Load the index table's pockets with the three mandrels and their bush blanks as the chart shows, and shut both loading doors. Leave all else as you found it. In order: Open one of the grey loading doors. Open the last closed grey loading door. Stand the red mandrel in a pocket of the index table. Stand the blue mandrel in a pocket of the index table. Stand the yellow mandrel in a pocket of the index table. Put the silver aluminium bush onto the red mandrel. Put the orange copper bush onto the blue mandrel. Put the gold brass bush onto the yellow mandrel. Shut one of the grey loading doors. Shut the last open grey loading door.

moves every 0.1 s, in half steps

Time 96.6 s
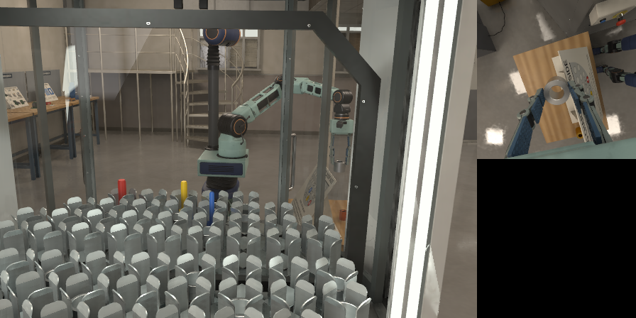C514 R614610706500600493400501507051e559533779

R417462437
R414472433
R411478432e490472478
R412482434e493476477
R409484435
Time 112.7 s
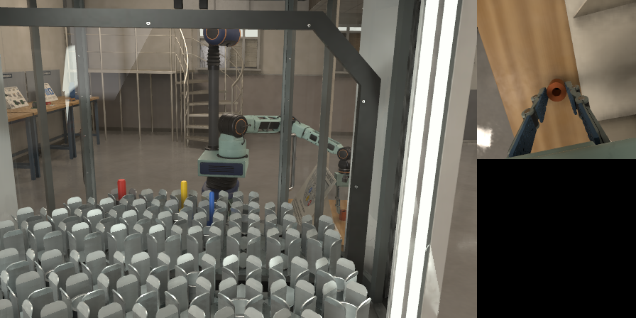C514 R634683743500599490400500499039e563585794

R500500500500500500490
R500500500500500500490
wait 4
R500484500
R498464499
R497430496
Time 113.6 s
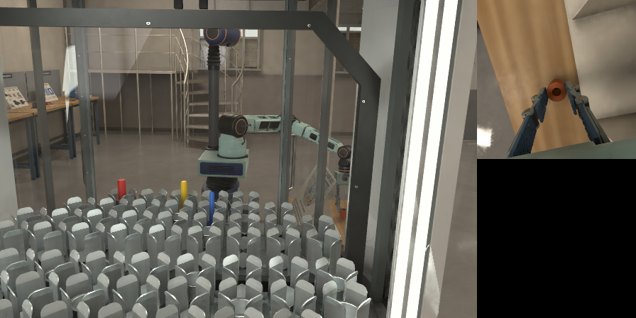C514 R634680743500599490400500499039e563582794

R494402495
R492388489e492440507
R490390489e490446507
R490390489e489444504
R488386488e492440498
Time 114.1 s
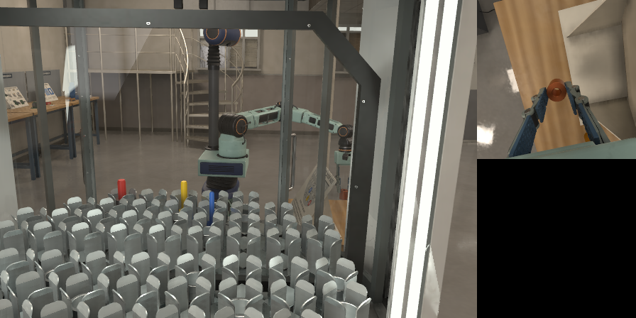C514 R632652740501599490400500498039e560567797

R482388483e490442498
R478392476
R471398467
R467410462
R477444474
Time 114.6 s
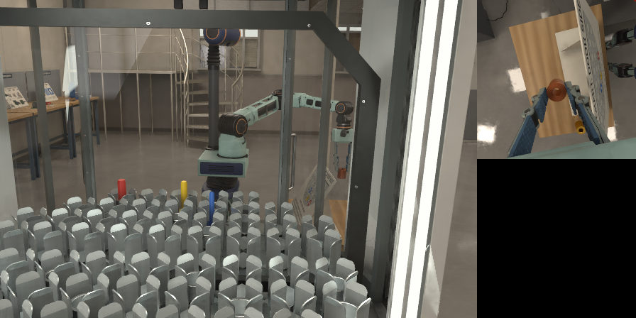C514 R625624733501600490400500498039e556551796

R492480489
R500498500499502502500
hold
hold
R478466472
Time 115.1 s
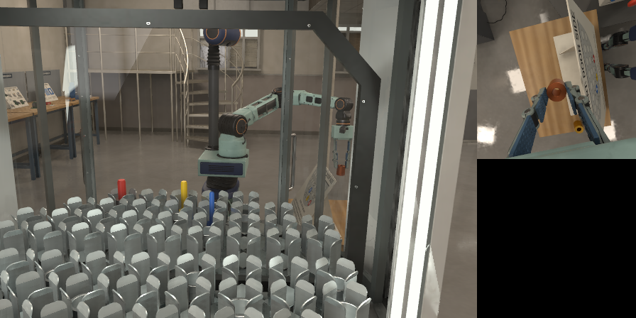C514 R624622732500599490400500499039e556550795

R454436443e494466489
R439432427501502498500
R436444428500504500500
R433452427499504502500
R432456424
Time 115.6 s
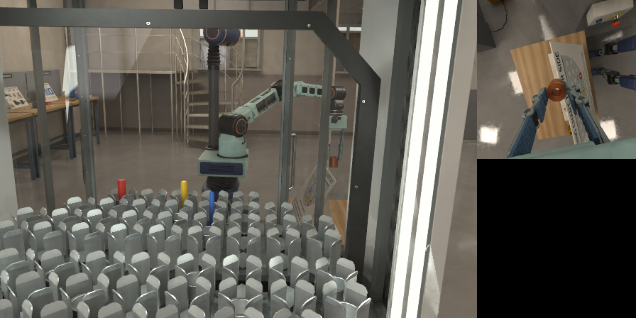C514 R609607714500600490400501501039e555539790

R429460420499502502500
R428464422499502502500e506472468
R426468421
R422470421500502500500
R421474423
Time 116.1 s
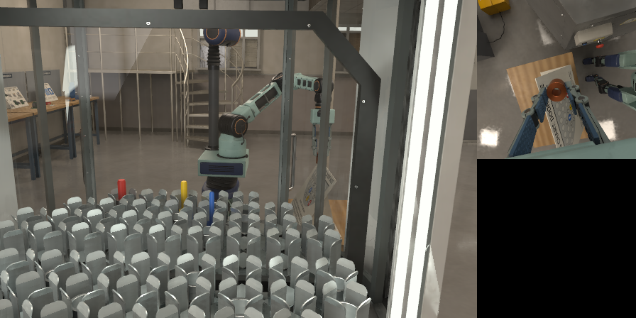C514 R590598692500600491400500503039e556529780

R422478426497502501500
R422480426
R418482424
R416486425
R416488425e505474434
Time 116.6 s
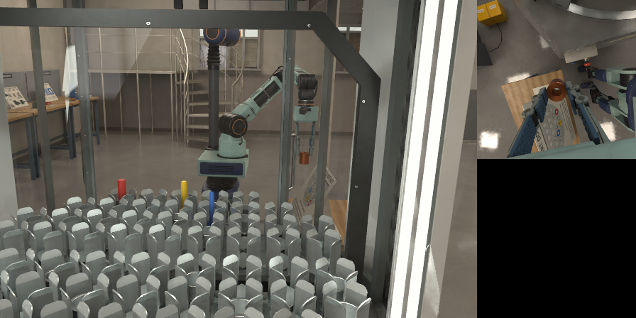C514 R568594671500600490400501503039e557520765

R417490428
R417490428
R415492427
R416492425
R418492426
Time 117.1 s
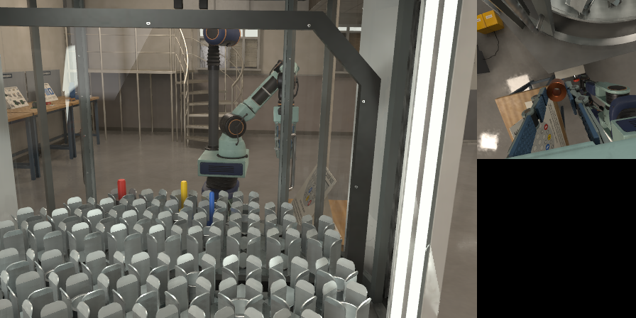C514 R546592651500600491400501503039e556512744

R419490422
R421492423
R420492421
R422492421
R425490421e478506410
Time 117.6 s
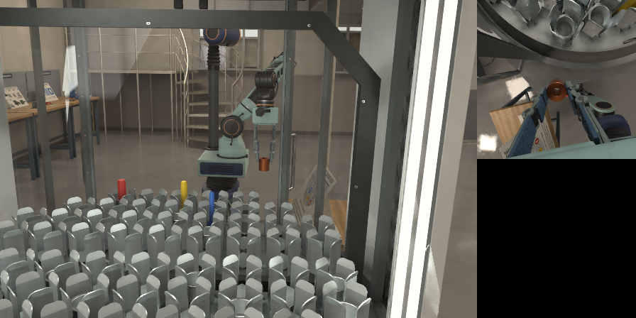C514 R524590629500600491400501503039e549508719

R426490417e477512408
R429492416
R430492414497500501500
R432492415
R432490415
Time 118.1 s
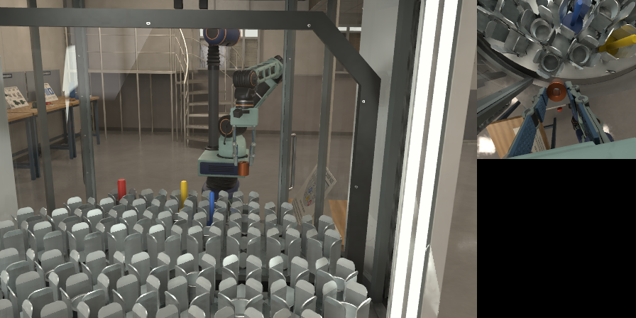C514 R505589606500600491400501503039e541513693

R430492414
R432492415
R433492418497500501500
R442496431
R451496444
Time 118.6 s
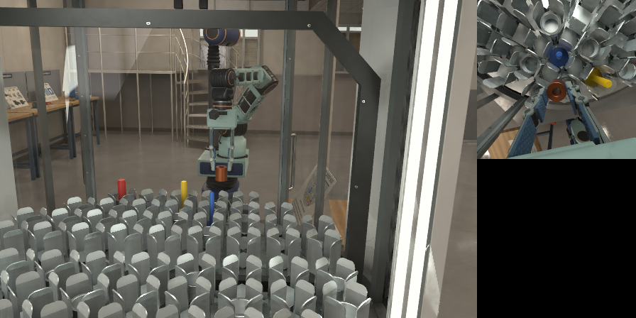C514 R487588584500600491400500503039e525523670

R467496462
R482498478
R493496490
hold
hold
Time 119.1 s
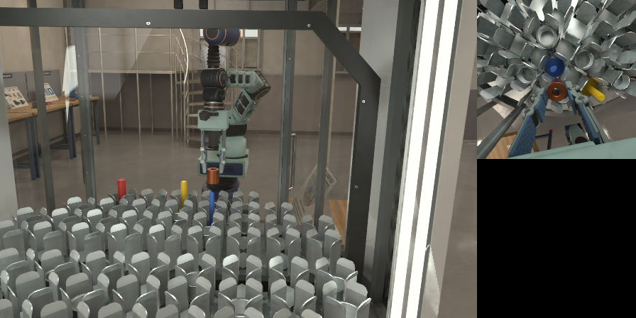C514 R482588577500599490400500503039e518527664

hold
hold
hold
R499500479
R497502459
R497504450
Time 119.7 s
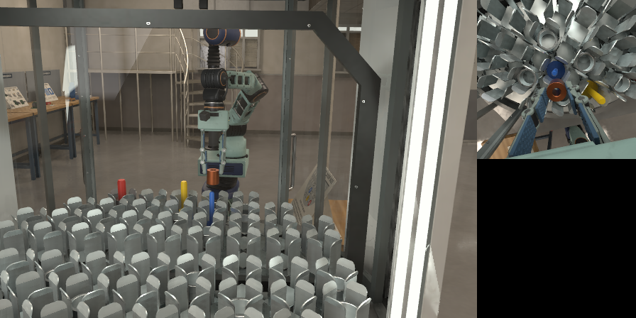C514 R482588573500600490400500503039e515530661

R497504454
R498510475
R499518493
R502518501
R502514501
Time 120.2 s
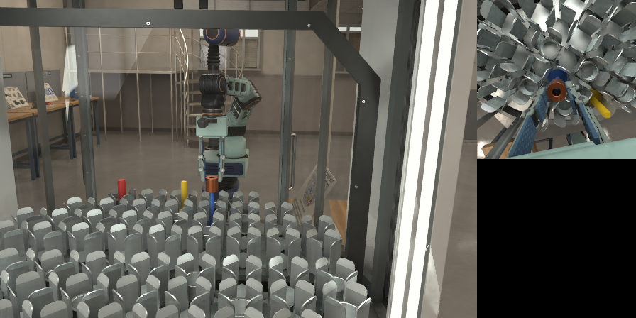C514 R481592567500599490400501503039e510536656

R500512500
R499514502
R499524502
R500534500
R500538500
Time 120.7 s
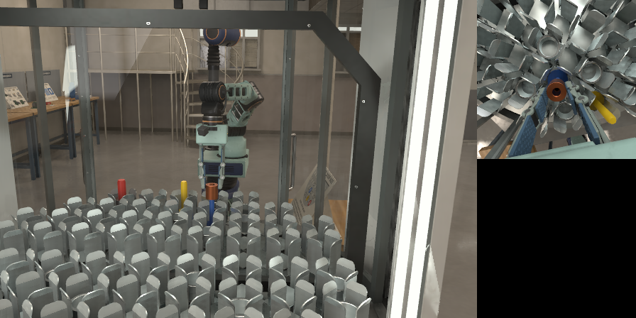C514 R481599567500599490400501503039e512537656

R500538500
R500544500
R500552500
R502556501
R499552502
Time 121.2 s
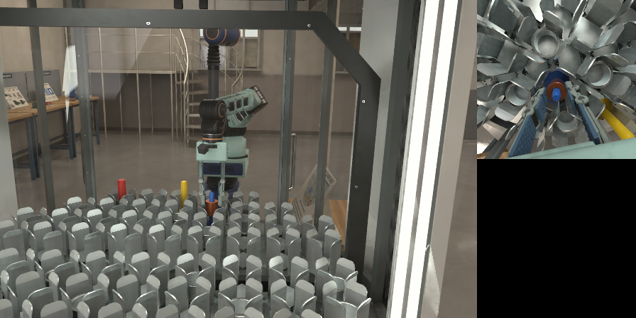C514 R481613567500599490400500503039e516541655

R499542502
R500530500
R502514501
R500504500
hold
